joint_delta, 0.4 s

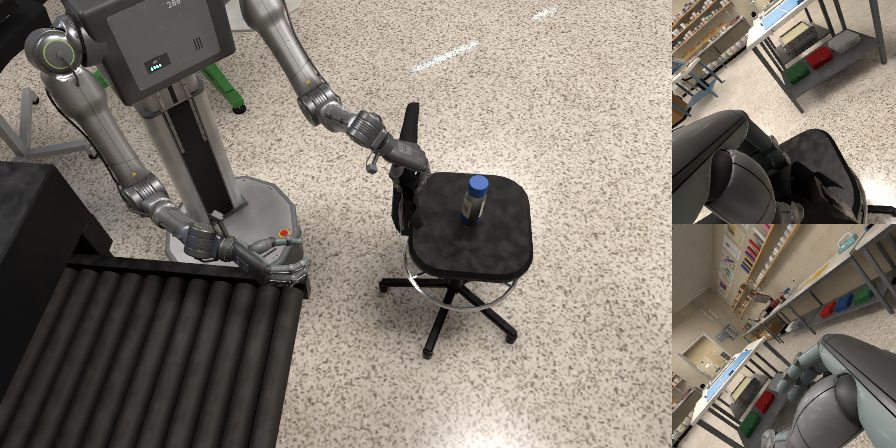R joints 23 1 90 48 -41 42, 759 -47 1048, 29 94 -18, 96 -29 0, 44, tips 18 25 148, 25 87 149, 5 87 149, -15 88 145, -33 90 130. L joints 34 9 90 -23 -100 50, 727 340 957, 2 3 -100, -62 -79 -3, 26, tips 16 -29 149, 25 -72 150, 5 -73 150, -15 -74 147, -33 -72 130. Torso joints 839. Camera 1396 -335 2145, -48 30 -82, 61 79 -7

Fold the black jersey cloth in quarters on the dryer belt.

R499500501501500500501t500500500i500500500m500500500r500500500l500500500 L501493505491494500485t502484497i499509497m500507497r501506498l500500500
